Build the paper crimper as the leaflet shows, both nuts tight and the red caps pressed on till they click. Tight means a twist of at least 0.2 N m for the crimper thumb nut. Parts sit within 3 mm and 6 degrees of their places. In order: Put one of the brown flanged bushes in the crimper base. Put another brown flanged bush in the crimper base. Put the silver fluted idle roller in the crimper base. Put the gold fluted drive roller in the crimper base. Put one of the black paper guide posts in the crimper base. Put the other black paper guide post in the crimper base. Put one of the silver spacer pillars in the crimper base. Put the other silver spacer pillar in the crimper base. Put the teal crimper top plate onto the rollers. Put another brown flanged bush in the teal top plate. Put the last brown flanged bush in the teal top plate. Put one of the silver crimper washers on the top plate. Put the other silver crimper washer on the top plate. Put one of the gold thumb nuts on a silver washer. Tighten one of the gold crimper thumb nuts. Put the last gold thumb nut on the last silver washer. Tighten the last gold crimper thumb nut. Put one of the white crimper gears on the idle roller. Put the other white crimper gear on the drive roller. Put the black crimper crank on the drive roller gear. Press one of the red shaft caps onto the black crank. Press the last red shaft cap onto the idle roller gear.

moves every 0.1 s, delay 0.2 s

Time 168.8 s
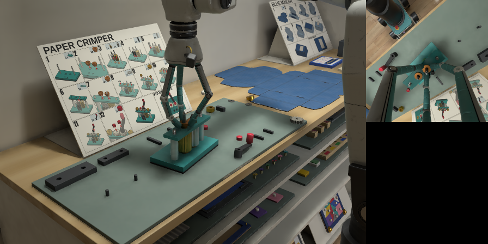C524 R499596467500600500405500533018t500483699i514507699m488506699e567519527

R501502498
hold
R500501499
R500502499
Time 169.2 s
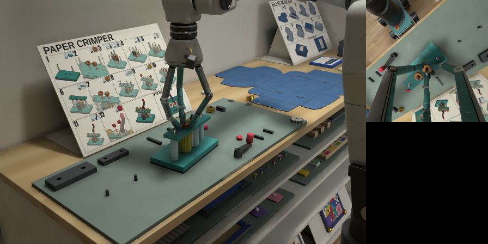C524 R499596467500600500405500533018t500484699i514507699m488506699e567520527

R500501499
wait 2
R500500499t500507498i494495498m506495498
Rt500501500i500500501m500500501
R500501498t500499500i501500500m499500500
Rt500498500i502501500m498501500
Rt500498500
